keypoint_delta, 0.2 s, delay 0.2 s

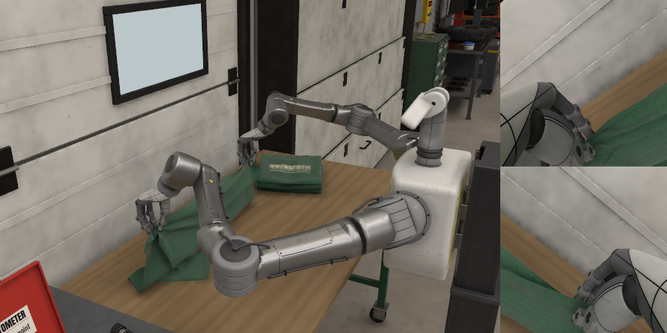R -10 709 1822, 0 100 1, -89 -1 45, 3, tips 17 43 133, 25 62 135, 7 62 136, -11 56 131. L -271 703 1305, -1 100 0, 90 1 -44, 4, tips 17 -40 134, 25 -61 136, 7 -61 135, -11 -57 133. Base. Camera 1697, 0 37 93, 100 1 0

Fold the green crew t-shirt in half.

R517526491494500504502499500t501513495i499492497m499495498r500500500 L518528490495499504504499500t502484494i498511496m500505498r500502499 B500500500
